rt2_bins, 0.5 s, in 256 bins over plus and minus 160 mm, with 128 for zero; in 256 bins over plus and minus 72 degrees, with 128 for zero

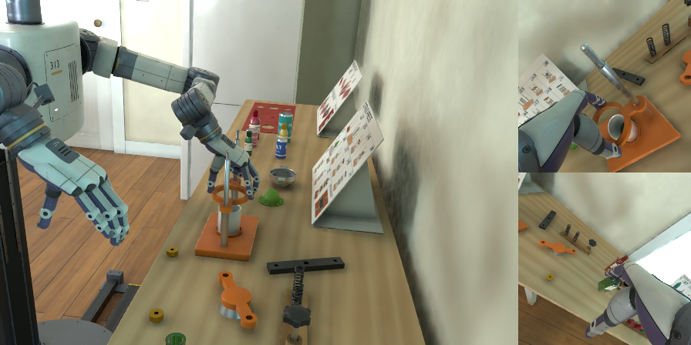R 384 -485 270, 0 0 -100, 100 0 0, 96, tips 15 -12 123, 21 106 124, 4 106 125, -13 107 122, -28 104 102. L 535 -8 132, 0 3 -100, -100 2 0, 84, tips 15 2 125, 24 -98 127, 6 -96 125, -10 -44 56, -22 -42 51. Base. Camera 686 -1105 636, -7 92 -38, 99 10 7

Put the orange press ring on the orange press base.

0 128 128 128 128 128 128 0 128 128 128 128 128 128 128 128 128 128 128 128 128 128 128 128 127 125 128 128 128 29 127 158 129 129 116 126 128 111 130 128 128 128 128 128 128 128 128 128
